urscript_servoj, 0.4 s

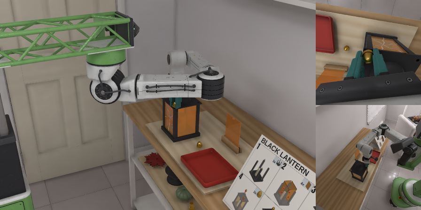R joints 36 91 -91 113 -89 89 -118, 699 142 213, 0 0 -100, -27 96 0, 24. Torso joints 437. Base. Camera -63 -1167 949, 41 80 -44, 89 -46 -1
servoj([0.6239, 1.5844, -1.5820, 1.9740, -1.5611, 1.5519, -2.0669])
rq_move(189)
set_torso([0.437])
set_base([0.000, 0.000, 0.0000])

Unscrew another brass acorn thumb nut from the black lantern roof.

servoj([0.6204, 1.5728, -1.5867, 1.9730, -1.5720, 1.5544, -2.8059])
rq_move(254)
set_torso([0.441])
set_base([0.000, 0.000, -0.0002])
